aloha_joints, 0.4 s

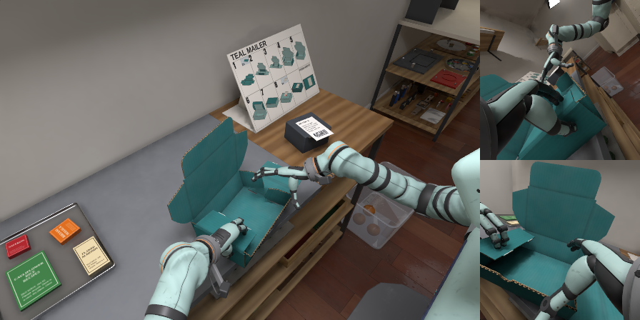R joints 28 37 -16 118 69 -72 61, 495 -113 929, 3 59 -81, 97 18 17, 81, tips 13 -31 89, 18 110 90, 3 111 91. L joints 50 53 -47 108 107 -46 -21, 468 56 918, 9 -38 -92, -21 90 -39, 47, tips 13 -11 105, 17 -69 106, 3 -71 105. Torso joints 234. Base. Camera 170 332 1575, 52 -51 -68, -70 -72 0
[0.880, 0.933, -0.825, 1.891, 1.861, -0.806, -0.363, 0.58, 0.013, -0.011, 0.105, 0.017, -0.069, 0.106, 0.003, -0.071, 0.105, 0.481, 0.651, -0.285, 2.066, 1.209, -1.257, 1.061, 1.00, 0.013, -0.031, 0.089, 0.018, 0.110, 0.090, 0.003, 0.111, 0.091, 0.234, 0.000, 0.000, 0.000]

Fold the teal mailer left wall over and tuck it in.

[0.880, 0.932, -0.826, 1.889, 1.860, -0.806, -0.363, 0.57, 0.013, -0.011, 0.105, 0.017, -0.068, 0.106, 0.003, -0.070, 0.105, 0.406, 0.632, -0.201, 1.961, 1.403, -1.039, 0.805, 1.00, 0.013, -0.031, 0.089, 0.018, 0.110, 0.090, 0.003, 0.111, 0.091, 0.234, 0.000, 0.000, 0.000]
